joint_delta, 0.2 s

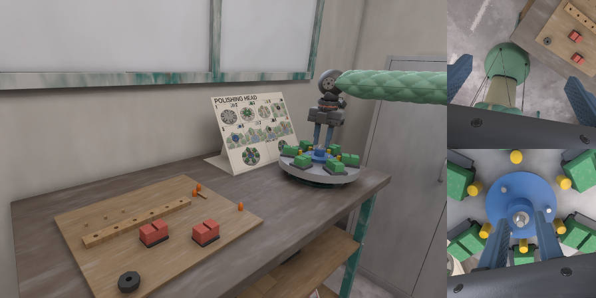R joints 87 118 -88 108 91 -88 95, 345 -864 132, 0 0 -100, -97 25 0, 30. L joints 118 26 -80 99 -61 106 -100, 638 -24 532, 0 0 -100, 0 -100 0, 110. Torso joints 645. Camera 272 71 401, 42 -84 -33, -89 -46 4

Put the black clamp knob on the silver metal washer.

R527499511513500463511500 L496502498507497495502500 T508
